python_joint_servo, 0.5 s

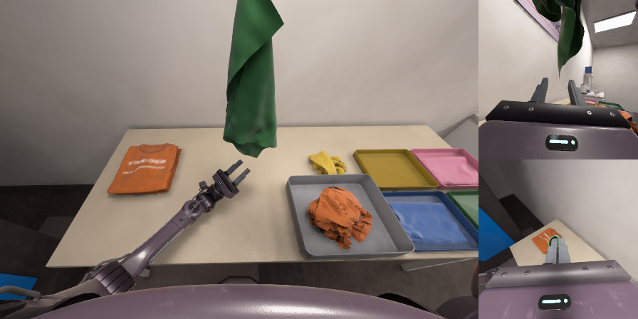R joints 120 39 -65 87 -71 19 -76, 544 -31 747, 49 72 -50, 83 -56 0, 2. L joints 13 17 -39 69 -9 56 20, 536 -15 230, 48 -73 50, -84 -55 0, 40. Torso joints 850. Base. Head 0 50. Camera 133 -1 762, 64 0 -77, 0 -100 0
right.servo_j([2.095, 0.676, -1.137, 1.521, -1.241, 0.335, -1.335])
right.gripper.move(0.002)
left.servo_j([0.218, 0.296, -0.685, 1.204, -0.160, 0.981, 0.350])
left.gripper.move(0.040)
torso.move(0.850)
base.move(0.000, 0.000, 0.000)
head.move(0.001, 0.874)

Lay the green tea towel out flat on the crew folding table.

right.servo_j([2.095, 0.676, -1.137, 1.520, -1.240, 0.336, -1.336])
right.gripper.move(0.003)
left.servo_j([0.238, 0.277, -0.693, 1.191, -0.159, 0.971, 0.342])
left.gripper.move(0.047)
